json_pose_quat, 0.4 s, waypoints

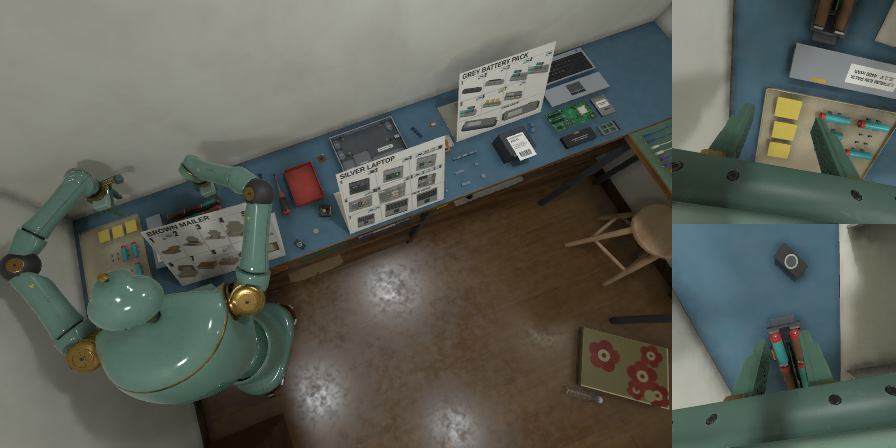R 554 -189 126, -1 -1 -100, -100 -1 1, 32. L 607 155 169, 0 0 -100, -100 1 0, 61. Base. Camera -100 -482 1354, 29 -8 -95, -33 -94 -2
{"right": {"position": [0.554, -0.189, 0.126], "rotation": [0.005, 0.709, -0.705, -0.001], "gripper": 0.032}, "left": {"position": [0.607, 0.155, 0.169], "rotation": [0.002, -0.705, 0.709, 0.000], "gripper": 0.061}, "base": [0.000, 0.000, 0.000]}

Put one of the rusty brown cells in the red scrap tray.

{"right": {"position": [0.543, -0.147, 0.057], "rotation": [0.001, 0.711, -0.703, -0.001], "gripper": 0.025}}
